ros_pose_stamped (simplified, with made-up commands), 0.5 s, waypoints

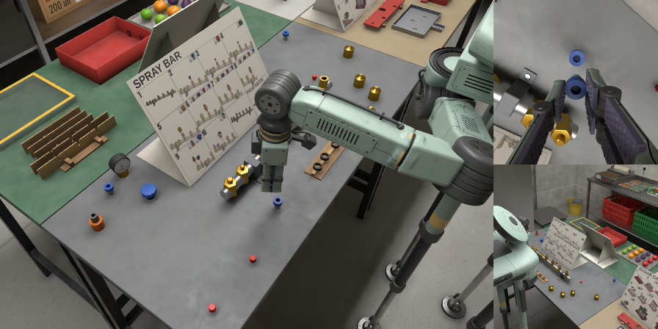R 468 405 102, 0 1 -100, -54 84 1, 21. Base. Camera 177 935 830, 37 -55 -75, -83 -56 0
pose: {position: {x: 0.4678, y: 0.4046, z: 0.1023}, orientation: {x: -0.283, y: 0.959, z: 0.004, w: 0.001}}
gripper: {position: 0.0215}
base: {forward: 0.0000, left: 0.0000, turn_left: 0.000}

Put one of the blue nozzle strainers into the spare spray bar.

pose: {position: {x: 0.5237, y: 0.3017, z: 0.1445}, orientation: {x: -0.341, y: 0.940, z: 0.002, w: 0.001}}
gripper: {position: 0.0172}
base: {forward: 0.0000, left: -0.0001, turn_left: 0.000}
